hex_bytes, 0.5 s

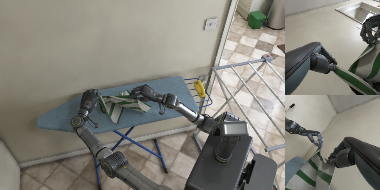R -51 1235 1119, -84 50 21, -48 -87 11, 0, tips 16 50 149, 25 62 150, 4 63 149, -15 55 143, -32 59 130. L -260 1195 1100, 15 46 87, -33 86 -40, 0, tips 17 -49 148, 27 -61 150, 4 -59 150, -15 -57 145, -32 -60 130. Camera 2313, 1 74 68, 100 -1 0

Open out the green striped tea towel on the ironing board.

451B0C54180B6DB89EFFF80080080080080080080080080080080080080080080069F5326F38A17DB6CDFFF800800800800800800800800800800800800800800800
